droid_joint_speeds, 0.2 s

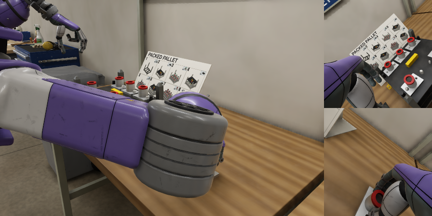R joints 97 62 -95 110 43 -56 65, 523 -242 35, 0 0 -100, 100 0 0, 29, tips 15 24 124, 23 68 125, 6 68 125, -10 40 66. L joints 140 93 -87 116 98 -81 9, 398 371 306, 0 0 -100, -96 29 0, 50, tips 15 -14 124, 23 -79 126, 6 -79 125, -10 -41 66. Torso joints 465. Base. Camera 44 -641 451, 58 73 -36, 78 -62 0

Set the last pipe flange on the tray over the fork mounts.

[0.00, 0.00, 0.00, 0.00, 0.00, 0.00, 0.00, 0.88, 0.006, 0.073, -0.038, -0.007, -0.042, -0.016, -0.005, -0.037, -0.022, 0.000, 0.000, -0.005, 0.00, 0.00, 0.00, 0.00, 0.00, 0.00, 0.00, 0.48, 0.000, 0.000, 0.000, 0.000, 0.000, 0.000, 0.000, 0.000, 0.000, 0.000, 0.000, 0.000, 0.000, 0.000, 0.000, 0.00]
